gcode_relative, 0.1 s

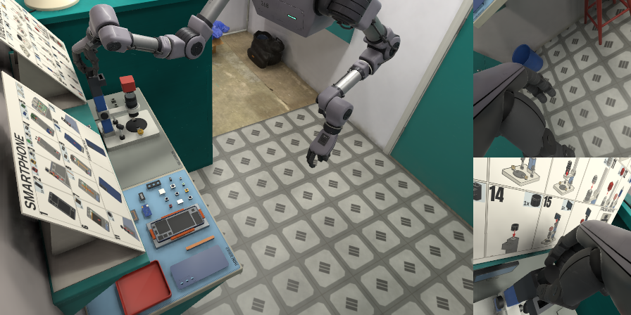R 624 -373 1178, 0 1 -100, 44 -90 -1, 27, tips 16 26 125, 22 69 125, 5 68 125, -12 43 56, -28 40 51. L 80 304 900, -34 10 -94, -94 7 34, 79, tips 15 0 124, 25 -93 125, 5 -94 126, -11 -40 66, -27 -38 59. Base. Camera 984 699 1857, -50 -47 -73, -72 69 5

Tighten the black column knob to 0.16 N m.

T1 G91 G1 X0.0 Y0.0 Z0.0 A-0.1 B0.2 C10.9 S36.0
T1 M100 (thumb) -1.0 -0.2 0.0
T1 M100 (ring) 0.0 1.0 1.0
T2 G91 G1 X0.0 Y0.0 Z0.0 A0.0 B0.0 C0.0 S78.8
